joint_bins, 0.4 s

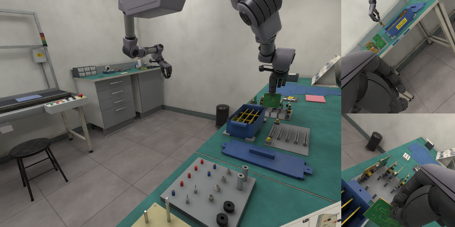R joints -33 50 100 55 -23 -14, 326 -487 173, 7 1 -100, 97 24 7, 0, tips 15 41 123, 21 51 126, 5 51 124, -12 43 56, -28 41 51. L joints 8 26 86 68 -96 -95, 408 324 196, 5 -9 -99, 10 99 -9, 8, tips 15 -35 124, 21 -58 125, 5 -58 125, -11 -40 66, -27 -38 59. Torso joints 707. Base. Camera -670 -659 427, 69 62 -36, 65 -76 -6

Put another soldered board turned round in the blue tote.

123 153 122 239 120 5 0 128 128 128 128 128 128 128 128 128 128 128 128 128 128 128 128 128 128 128 128 128 21 128 128 128 128 128 128 128 128 128 128 128 128 128 128 128 128 128 128 128
